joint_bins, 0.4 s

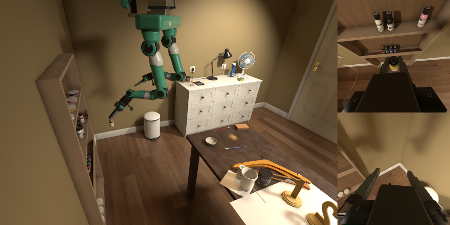R joints 7 -29 125 9 -40 -11, 325 -215 1054, 84 0 -54, 0 -100 0, 80. L joints 6 -20 109 -28 -52 41, 298 322 967, 56 43 -71, 61 -79 0, 24. Torso joints 557. Base. Camera -439 1271 1638, 24 -84 -48, -96 -29 2

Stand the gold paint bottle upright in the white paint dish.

128 128 128 128 128 128 255 128 128 128 128 128 128 1 128 112 121 137
